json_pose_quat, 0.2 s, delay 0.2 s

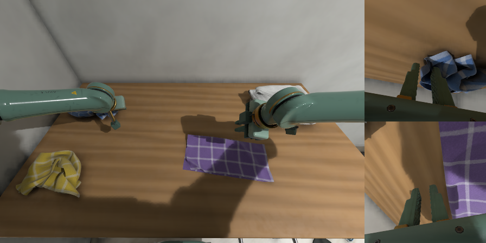R 505 -204 867, 44 16 -88, -89 15 -42, 16. L 637 292 826, 58 21 -78, -26 96 7, 20. Base. Head 0 50. Camera 179 0 1283, 64 0 -77, 0 -100 0
{"right": {"position": [0.505, -0.204, 0.867], "rotation": [0.228, -0.644, 0.725, -0.089], "gripper": 0.016}, "left": {"position": [0.637, 0.292, 0.826], "rotation": [0.319, -0.111, 0.938, 0.075], "gripper": 0.020}, "base": [0.000, 0.000, 0.000], "head": [-0.001, 0.874]}

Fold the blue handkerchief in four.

{"left": {"position": [0.646, 0.295, 0.815], "rotation": [0.320, -0.111, 0.938, 0.075]}}
